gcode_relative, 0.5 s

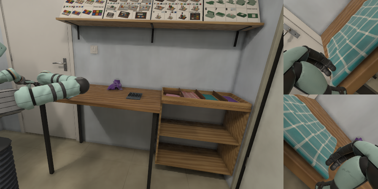R 607 -120 846, 26 0 -97, 97 0 26, 34, tips 12 16 105, 18 62 105, 4 62 105. L 609 114 846, 27 0 -96, -96 0 -27, 34, tips 13 -16 105, 18 -62 105, 3 -62 106. Base. Camera -301 -850 1158, 95 13 -27, 15 -99 6

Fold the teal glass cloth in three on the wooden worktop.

T1 G91 G1 X2.5 Y0.3 Z-1.7 A0.0 B0.3 C0.0 S33.7
T2 G91 G1 X2.3 Y0.1 Z-2.1 A0.0 B0.3 C0.0 S33.7
M100 (base) 0.1 -0.2 0.0
